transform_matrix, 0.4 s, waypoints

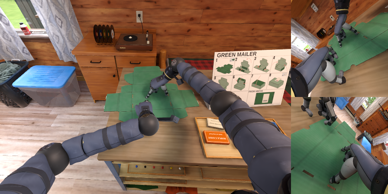R 651 -202 12, 2 -2 -100, 6 100 -2, 74, tips 15 -13 122, 15 108 123, 6 44 75, -10 40 67, -21 39 60. L 509 -110 32, 27 -3 -96, -96 10 -27, 30, tips 16 -16 107, 16 -78 108, 6 -44 74, -10 -40 66, -22 -39 59. Base. Head -12 46. Camera 124 -16 571, 68 -15 -72, -22 -98 0
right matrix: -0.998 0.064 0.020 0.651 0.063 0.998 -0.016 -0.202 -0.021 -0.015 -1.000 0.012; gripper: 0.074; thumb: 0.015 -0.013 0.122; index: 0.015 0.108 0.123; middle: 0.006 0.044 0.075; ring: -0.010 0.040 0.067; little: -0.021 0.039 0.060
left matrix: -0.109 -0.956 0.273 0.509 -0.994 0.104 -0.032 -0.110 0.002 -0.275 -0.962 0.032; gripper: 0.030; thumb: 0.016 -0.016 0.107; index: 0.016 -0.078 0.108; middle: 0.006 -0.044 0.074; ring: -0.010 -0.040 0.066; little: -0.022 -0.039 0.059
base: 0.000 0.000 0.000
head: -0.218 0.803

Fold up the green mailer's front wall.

right matrix: -0.998 0.057 -0.001 0.647 0.057 0.998 -0.027 -0.204 0.000 -0.027 -1.000 -0.009; gripper: 0.059; thumb: 0.019 -0.008 0.123; index: 0.019 0.107 0.123; middle: 0.006 0.043 0.075; ring: -0.010 0.041 0.067; little: -0.021 0.039 0.059
left matrix: -0.108 -0.991 0.081 0.503 -0.994 0.108 -0.013 -0.110 0.004 -0.082 -0.997 0.011; middle: 0.006 -0.043 0.074; little: -0.021 -0.039 0.059
